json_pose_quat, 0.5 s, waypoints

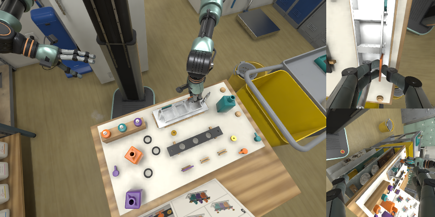R 188 -76 196, -3 76 -65, 1 65 76, 126, tips 0 -75 146, 12 74 147, -12 74 147. L 262 383 83, 2 15 -99, -94 -34 -7, 0, tips 0 8 144, 12 -8 146, -12 -8 146. Base. Camera 573 203 692, -38 6 -92, 4 100 5
{"right": {"position": [0.188, -0.076, 0.196], "rotation": [0.017, 0.003, -0.909, -0.416], "gripper": 0.126, "thumb": [0.000, -0.075, 0.146], "index": [0.012, 0.074, 0.147], "middle": [-0.012, 0.074, 0.147]}, "left": {"position": [0.262, 0.383, 0.083], "rotation": [0.065, -0.817, 0.572, 0.035], "gripper": 0.000, "thumb": [0.000, 0.008, 0.144], "index": [0.012, -0.008, 0.146], "middle": [-0.012, -0.008, 0.146]}, "base": [0.000, 0.000, 0.000]}

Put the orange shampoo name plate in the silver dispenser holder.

{"left": {"position": [0.260, 0.386, 0.079], "rotation": [0.034, -0.820, 0.571, -0.016], "thumb": [0.000, -0.005, 0.138], "index": [0.012, 0.003, 0.142], "middle": [-0.012, 0.003, 0.142]}}
